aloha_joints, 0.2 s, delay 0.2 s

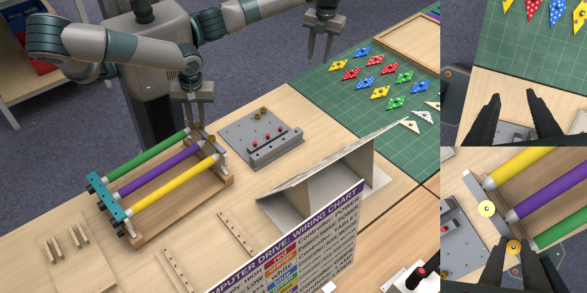R joints 139 14 -117 118 -50 62 115, 430 -11 1024, 0 0 -100, -54 -84 0, 23. L joints 121 83 -89 117 109 -116 -21, 397 499 1059, 0 0 -100, 87 50 0, 45. Torso joints 602. Base. Camera 1224 -318 1902, -58 28 -76, 49 87 -6
[2.118, 1.444, -1.558, 2.045, 1.910, -2.026, -0.370, 0.35, 2.419, 0.241, -2.047, 2.067, -0.865, 1.075, 2.002, 0.18, 0.602, 0.000, 0.000, 0.000]

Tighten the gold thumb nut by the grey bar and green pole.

[2.118, 1.445, -1.558, 2.046, 1.910, -2.025, -0.370, 0.35, 2.421, 0.239, -2.048, 2.064, -0.860, 1.077, 2.013, 0.29, 0.602, 0.000, 0.000, 0.000]
